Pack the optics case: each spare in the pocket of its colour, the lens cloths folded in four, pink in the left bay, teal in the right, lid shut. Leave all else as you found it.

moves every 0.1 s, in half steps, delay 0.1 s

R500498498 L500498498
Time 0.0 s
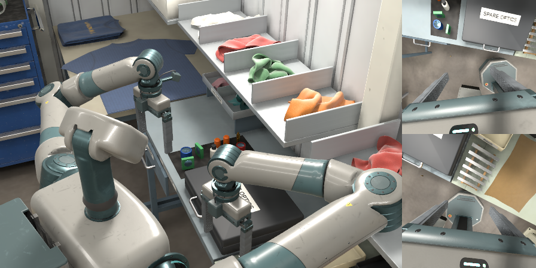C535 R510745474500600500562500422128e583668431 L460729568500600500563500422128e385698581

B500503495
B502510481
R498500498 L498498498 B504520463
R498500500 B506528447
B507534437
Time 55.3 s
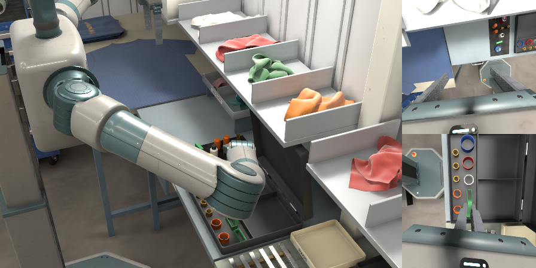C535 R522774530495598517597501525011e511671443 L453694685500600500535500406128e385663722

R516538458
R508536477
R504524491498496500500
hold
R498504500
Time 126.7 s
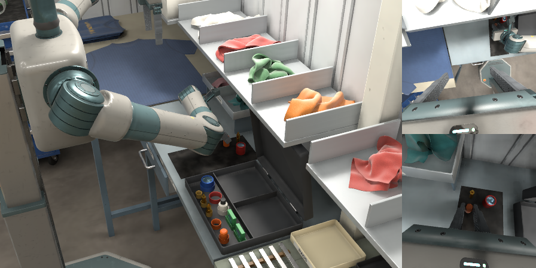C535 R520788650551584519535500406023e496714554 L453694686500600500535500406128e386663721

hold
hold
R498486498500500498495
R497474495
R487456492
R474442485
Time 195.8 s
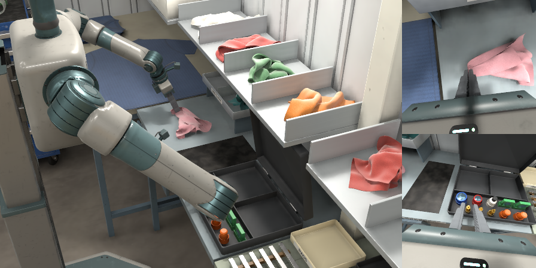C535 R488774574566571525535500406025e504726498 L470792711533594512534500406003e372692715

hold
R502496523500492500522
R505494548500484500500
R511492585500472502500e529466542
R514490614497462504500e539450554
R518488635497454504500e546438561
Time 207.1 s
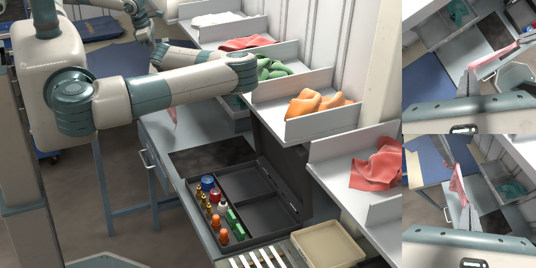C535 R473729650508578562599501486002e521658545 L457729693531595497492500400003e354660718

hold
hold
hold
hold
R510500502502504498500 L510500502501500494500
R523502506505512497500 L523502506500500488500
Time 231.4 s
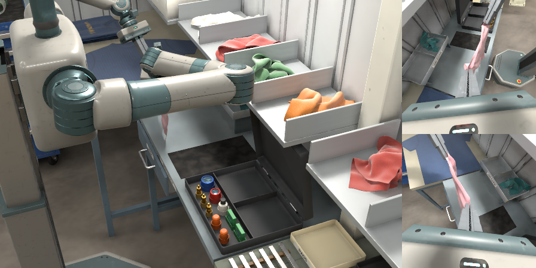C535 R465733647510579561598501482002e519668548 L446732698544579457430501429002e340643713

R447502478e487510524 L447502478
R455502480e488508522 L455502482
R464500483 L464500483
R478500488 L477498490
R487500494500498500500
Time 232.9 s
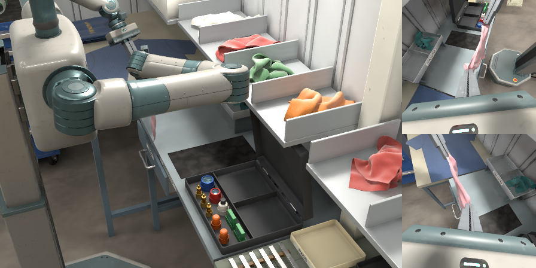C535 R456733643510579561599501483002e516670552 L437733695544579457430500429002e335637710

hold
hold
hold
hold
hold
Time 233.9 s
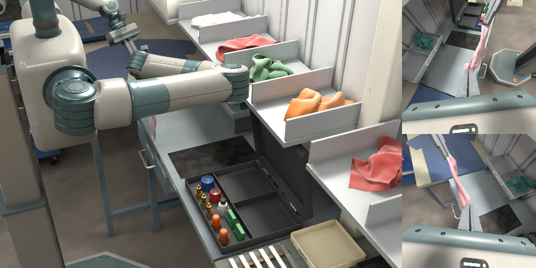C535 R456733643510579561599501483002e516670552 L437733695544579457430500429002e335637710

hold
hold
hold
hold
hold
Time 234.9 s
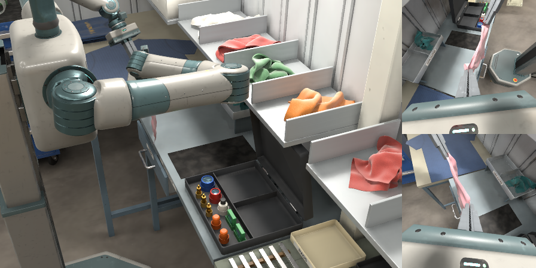C535 R456733643510579561599501483002e516670552 L437733695544579457430500429002e335637710

hold
R500504498 L502504498
R504512499 L504514499
R508526499 L510526502
R514536503 L514536503
R515542505 L516540503
R519544506 L517542505
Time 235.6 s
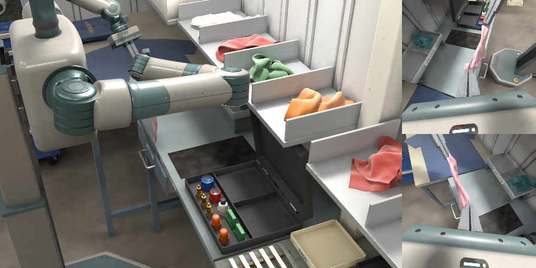C535 R458738644510579561599501483002e517673551 L439738696544579456430500429002e337641711

R525540507 L525540507
R533534508e505516483 L533534510
R545524512e507504483 L544524514
R550516515e509496481 L550516517
R556510518e511488482 L555510520
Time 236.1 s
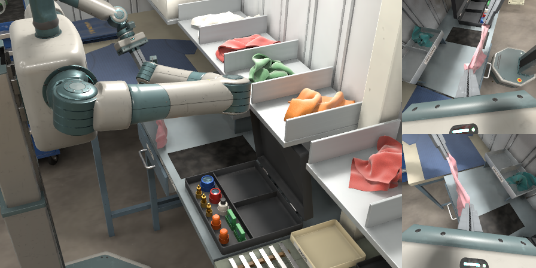C535 R464745647510579561599501483002e518677548 L446745698544579456429500429002e343649715

R560506519e509490483 L557506521
R559504521e511488482 L560504519
R559504521e509490485 L560504519
R558506519e506492489 L558506519
R558510519e506492489 L556508518
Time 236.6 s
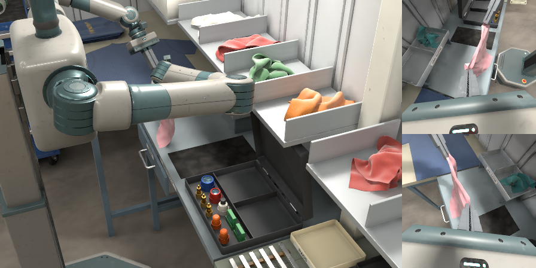C535 R476746651510579561599501483002e519674544 L457746703544579456429500429002e351659717

R556516516e503498492 L554516518
R552522516e501504496 L554522518
R548530515e501510494 L550530517
R544536514e498514498 L546536515
R543540512 L544538514
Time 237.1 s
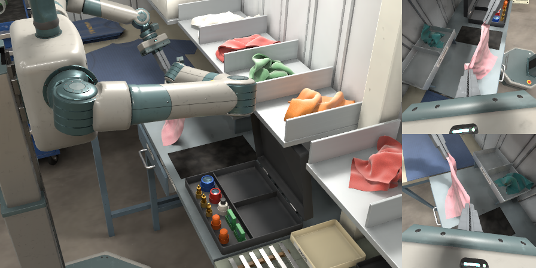C535 R486751654510579561599501483002e520675543 L467751706544579456429500429002e359668719

R543542512 L542540514
R543542512 L542540514
R542542514 L542540514
R542542514 L542542514
R540540513 L540540513
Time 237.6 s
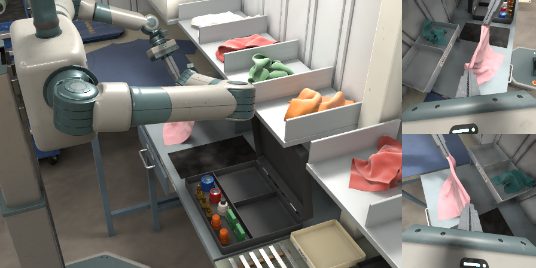C535 R494760657510579561599501483002e519679542 L476759709544579456429500429002e368677719

R537534511 L534536512
R529526509 L527528509
R518516503 L517516505
hold
L502500498
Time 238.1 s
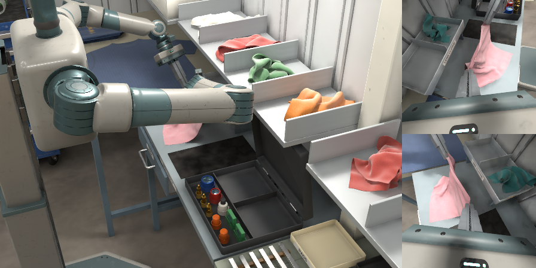C535 R500765660510579561599501483002e518682543 L481765712544579457430500429002e374683718

hold
hold
R498494498502506498500 L498492498498492498500
R500486498505512497500e495512503 L500486498497484495500
R500478500509522496500e494522499 L500476498495472493500
R500468500513530496500 L502468498494464491500
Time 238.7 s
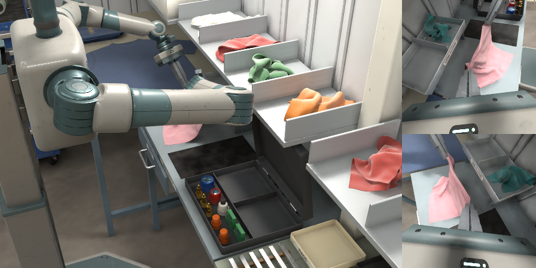C535 R500765660512578561598500480002e518683542 L481764711547578458433500426002e371681718

R502464500515536495500 L502462498492458488500
R502458500515538495500 L504460501492454486500
R506450501515538495500 L506452501492452486500
R506442501513538494500 L504444501492454488500
R506434499511532496500e490498523 L504432499494460491500
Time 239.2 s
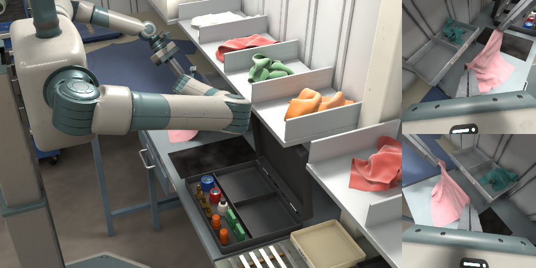C535 R501757660529572563591500458002e516690543 L482758712563572471457501410002e362673719

R506428499507526497500 L504424499495468493500
R506424499502522498500 L504418499499474496500
R504422499500518500500 L504418501498478498500
R504422499500516500500 L506420501500480498500
R506428499500516500500e499462526 L508426501500482500500
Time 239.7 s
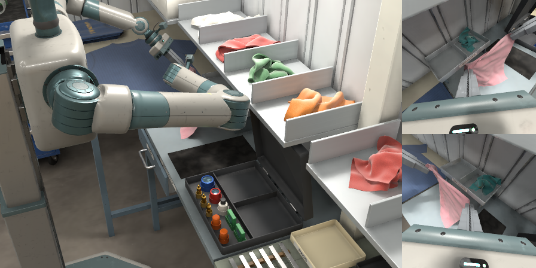C535 R502744661540569560583501444002e516685547 L483744712570569483476500403002e356665719

R512454500e498472520 L512454502500486500500
R518484503 L516484503
R516512503 L514512503
R510528500 L508526501
R497532495 L494532499
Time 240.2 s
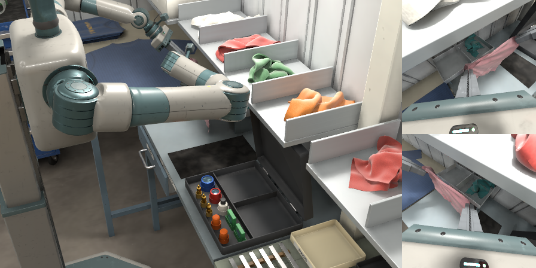C535 R504738661543569558579501439002e515683548 L486738713571569487483500402002e357665719

R483532491 L483532493
R472530487 L472530487
R462526483498500500500 L462526483502500502500
R453522479496498501500e492512509 L453522481501500506500
R447516478493496503500 L447516478502502509500
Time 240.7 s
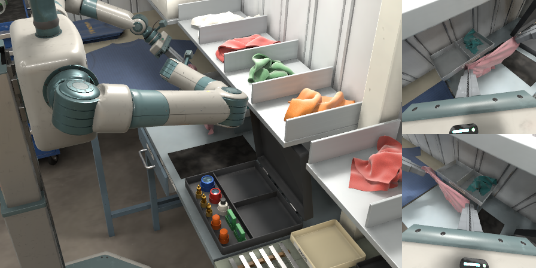C535 R501745660543569558580501439002e514688548 L482745712571570488483500402002e355664718

R443512475493496505500 L442512475502502511500
R442510475493496505500 L440510475502502511500
R440512475493496505500 L440508473502502511500
R440510475493496505500e489506514 L440510475502504511500
R440512475493494505500e489504516 L440512475502504513500
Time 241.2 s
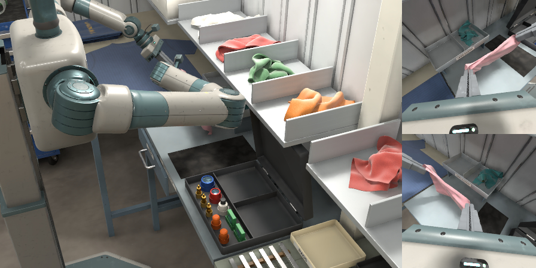C535 R490748656540573556581501442002e512689550 L471747708566574488482500402002e350658717

R438512474491494504500 L438514474502504513500
R438516474491494506500 L438516474502502513500
R436520474491494506500 L438518472502502513500
R438524474491494506500 L440522473504502513500
R438526474491494506500 L438528470504504513500
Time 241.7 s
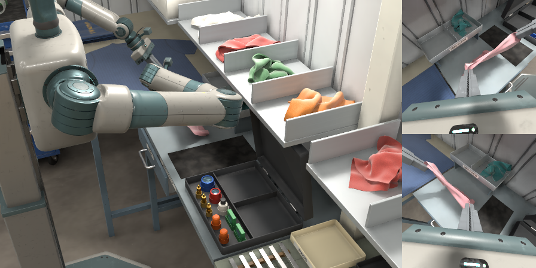C535 R478751652535577553584500445002e510692553 L460751704560579487479500402002e346653716

R438528474489494506500e482514519 L438530472504504513500
R438530474489494506500e482514521 L438530474502504513500
R438530474489494506500e480514521 L438530474502502513500
R438532474489494506500e480518519 L438530474503502515500e487494496
R438530474489494506500e478520518 L438528472503502515500
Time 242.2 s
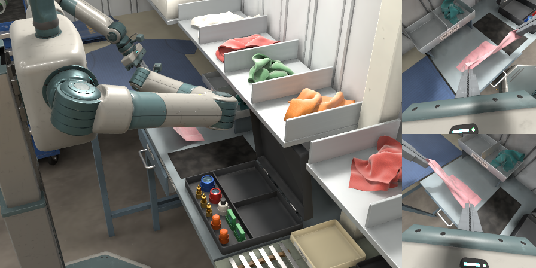C535 R466757647529582549586500448002e507695556 L448757699552584488477500403002e343650715

R438530474489494506500e478520520 L438528472503504515500
R438530474489494506500e476522518 L438530472503504515500
R440530475489494506500e476522518 L440530475504504513500
R447526478491494506500e479518514 L447526478502502511500
R459520482493496505500 L457520482502502509500
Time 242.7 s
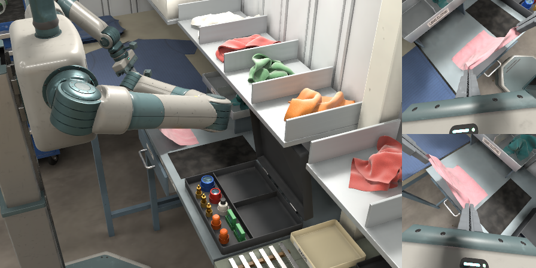C535 R455763643524587544588500452002e503699559 L436763695544589489475500403002e342649714

R474512487 L472512489501500506500
R485506491
hold
hold
hold
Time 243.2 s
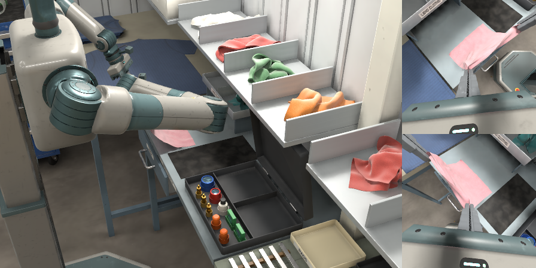C535 R451765641522588542588500453002e501700560 L432765693541591489475500403002e341648714

hold
R506500501500496500500 L506498499500504500500
R516502503500494500500 L516500503500508498500
R531504508500490500500 L529504509500514498500
R541506510500486500500 L538508513500518498500
R546508513500484500500 L546510515500520498500
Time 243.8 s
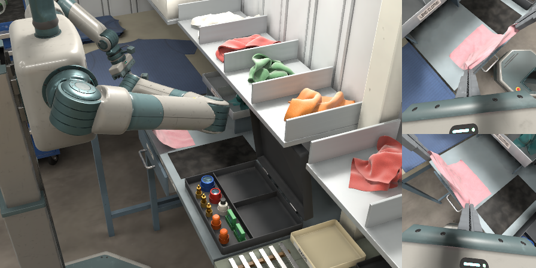C535 R454766642520588543590500457002e504699558 L435766695541590487469500405002e343651715

R548510515500482500500 L548510515500522498500
R548512515502482500500e527478474 L550512515499524496500
R546516515502480500500 L548516515499524496500
R546520513502480500500 L548520515499526496500
R548526513502480500500 L546524515499526496500
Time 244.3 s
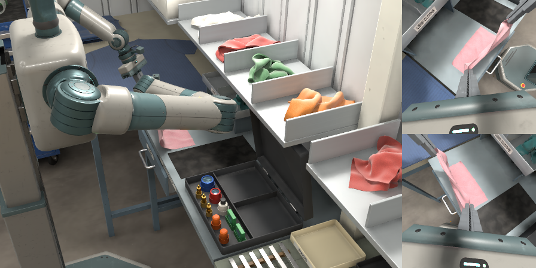C535 R463769646515588545595500468002e509695553 L445769698540589479455500411002e349659717

R548528515502480500500 L548526515499528496500
R548528515502480500500 L546528515499528496500
R548528515502480498500 L546528515499528496500
R548528515502480498500 L544528514499526496500
R545530512502482498500 L543528512499524496500
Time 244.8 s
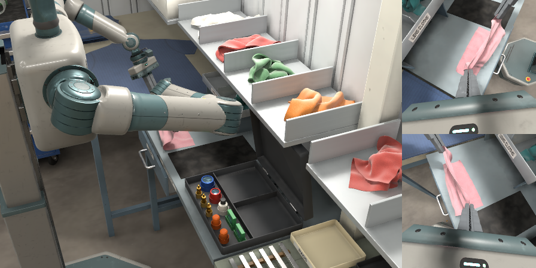C535 R473775649509588547598500481002e512694548 L454775701537588471439500421002e357669718

R541532511502484500500e508494491 L539530511499520496500
R537534509502486500500 L535532510498516498500
R533534508502488500500 L531534510500512498500
R531532508502490498500 L529534509500510498500
R529534507502490498500 L529534509500510498500
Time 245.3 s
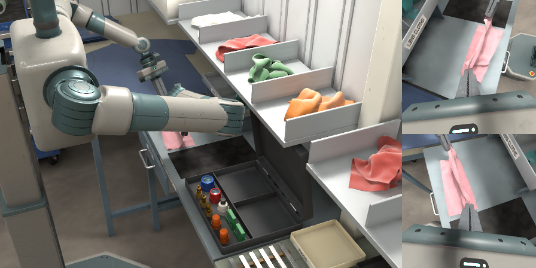C535 R480782651504587549600501490002e513694546 L461782703535587466431500428002e364679718

R529534507502490498500 L527534509500510498500
R531534508502492500500 L525534509500510500500
R525528507502492500500 L523530506
R519522506502494500500 L517524505500506500500
R512514502 L512514502
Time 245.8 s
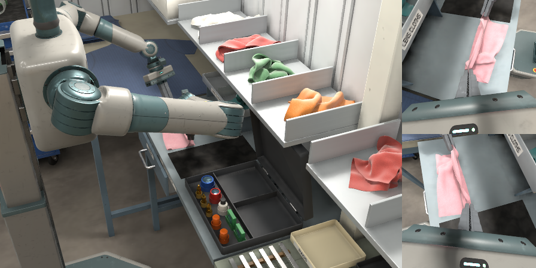C535 R486788653502587550600501496002e512696546 L466788705534587463427500432002e370686717

hold
hold
hold
hold
R498498498 L494494497
L487490494
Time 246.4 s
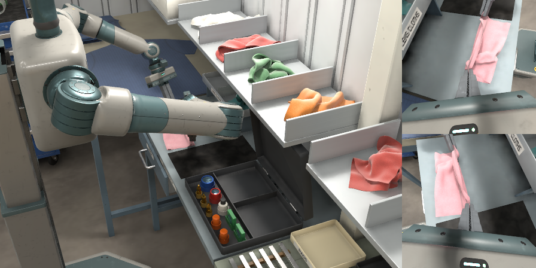C535 R487789653501586550600501497002e512696546 L466789706534587463426500433002e371687717

R498500498 L477484492
L469480490
R499502496 L463476489
R499502496 L461476489
R499504496 L462478487
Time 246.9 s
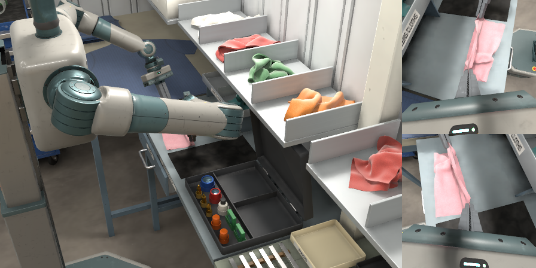C535 R486790653501586550600501497002e512697546 L461786704534587463426500433002e366683717

R499506496 L464484487
R499506494 L475500491
R499508494 L486516497
R499508494 L497528504e516516499
R501508494 L505532505
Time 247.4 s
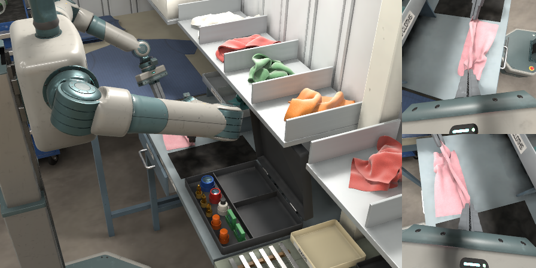C535 R486791653501586551600501497002e511698546 L457787703534587463426500433002e364681717

R501506494 L507528505
R501504494 L505522505
hold
hold
R499500496
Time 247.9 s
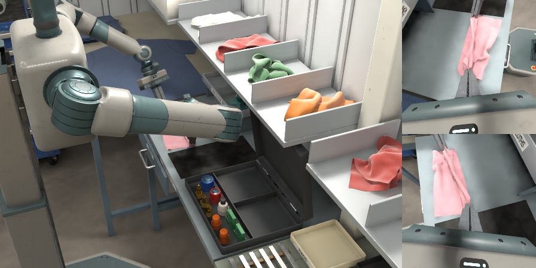C535 R486792653501586551600501497002e511699546 L458791704534587463426500433002e366683717

hold
L500498500
hold
R499498496500500500520 L500498500500500500520
hold
R499498496
hold
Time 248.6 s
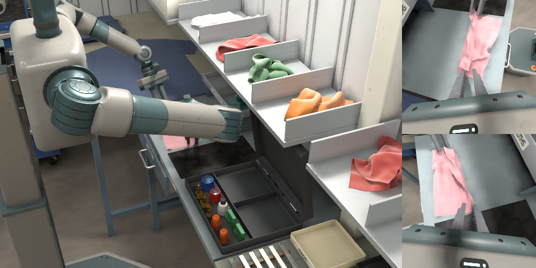C535 R486792653501586551600501497022e511699546 L458791704533587463426500433022e366684717

hold
hold
hold
hold
hold
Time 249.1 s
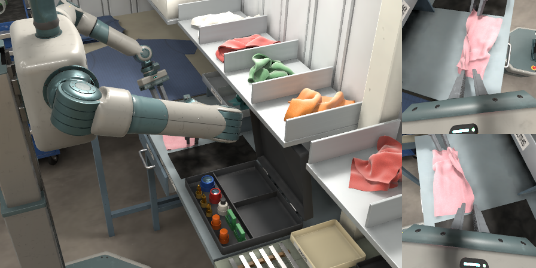C535 R486792653501586551600501497022e511699546 L458791704533587463426500433022e367684717

hold
R499488496e503486505 L496488499
R499478492 L494480501
R499464486 L491466504
R500456480500502500500 L491458506500498500500
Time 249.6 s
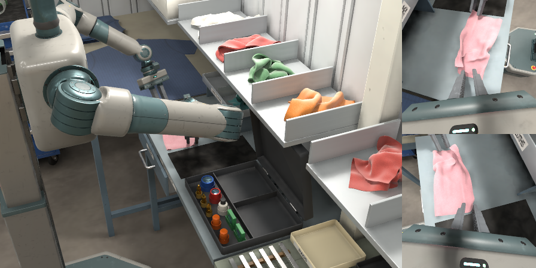C535 R486791652501586551600501497022e512697545 L458790704534587463426500433022e366682717

R498448477498508500500 L492452509501488504500
R498446475496518501500 L494450509504478509500
R494452475493526503500 L499456506505468515500
R492460476493534503500 L501464504507460520500
R492466476491536502500 L506468503508456522500
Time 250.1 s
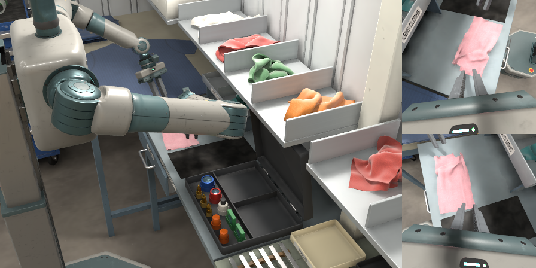C535 R486782648505587548599501488022e515693543 L457782706533589468434498425022e362676718

R492470478491538502500e495496515 L508472501508454522500
R494470479491538502500 L508472501508454522500
R492472478491538504500 L506474501508452522500
R492472478491538504500 L508472501508452522500
R489472480491538504500 L506472499510452522500
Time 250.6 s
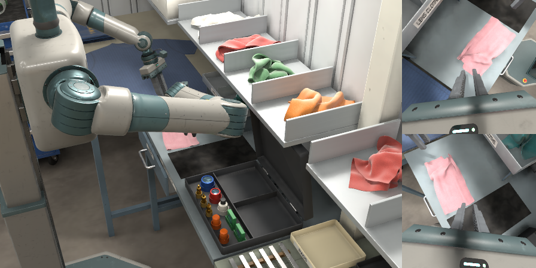C535 R485776645514590541593502463022e514693545 L458777707527595482460494408022e364674719

R492472478491538502500 L508472499511452520500
R492470478491540502500 L506472501511452520500
R492470478491540502500 L506470501509452520500
R490472478491538502500 L504472501508454522500
R491476482493532503500e489494524 L502476498507460520500
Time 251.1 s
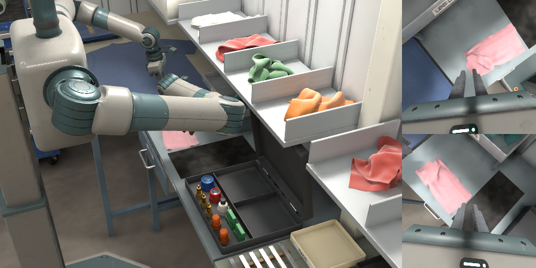C535 R483771641521593531580502440022e512693549 L460772707517598495492497400022e369676719

R493482484493526503500 L502480498507468516500
R496486489 L500486498
L500490498503490505500
hold
R498496498500502500500
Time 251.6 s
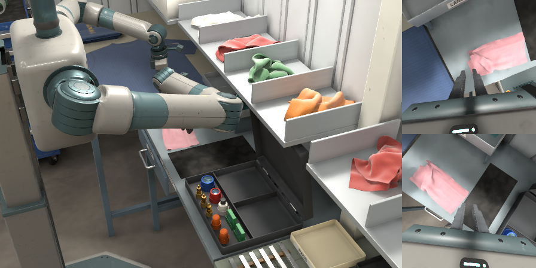C535 R482768639524594525571501430022e511692551 L460769708509600501509500400022e373678719

R498498498
hold
hold
R500502502500502498510 L503500496498508500510
R503506507500506498500 L507504497498516498500
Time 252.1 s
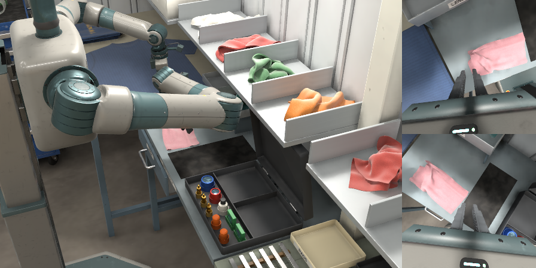C535 R482768639524594525571501429022e511692551 L460769708509600501509500400024e373678719

R505514515502510498500 L511508496497528495500
R507518520502516498500 L515512497498538491500
R508522524503518496500 L517514497496546491500
R507520526503518496500 L519514497496548491500
R507522528503518496500 L521514498496550491500
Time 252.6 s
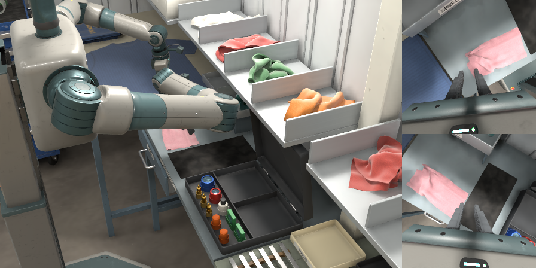C535 R483771642527593523565500424032e507695555 L463772707512599496488498401032e373679719

R507522528503520496500 L521514496496550489500
R507522528503520496500 L521516496496550489500
R509522528503520496500 L519514495496550489500
R509522528503518496500 L519514497496550489500e518508499
R509522528503518496500 L519514497496550489500
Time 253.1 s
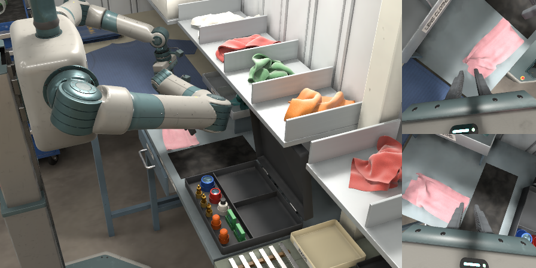C535 R485776648532593521554500416032e502699560 L467775707516598488456496410032e375681719

R509522528503518496500 L519514497496548489500
R507522528503520496500 L519514497496548491500
R507522526503520496500 L517514497496550491500
R507522528503520494500 L517514497496550491500
R511526526503518494500e461510534 L519518497496548489500
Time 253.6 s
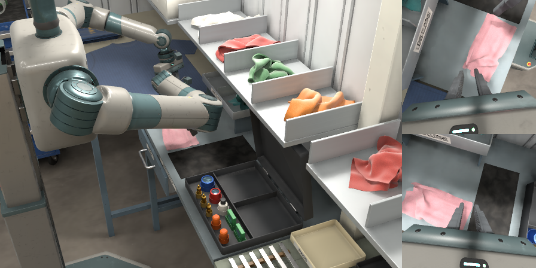C535 R487781654536592517543500410032e495703566 L470778707517596479429497430032e379684718

R512532525503516496500 L521524496496544491500
R513538519502512498500 L519530495497532493500
R512540512502508498500 L516534493499520496500
R511534506 L511532494
R508526501 L509526494
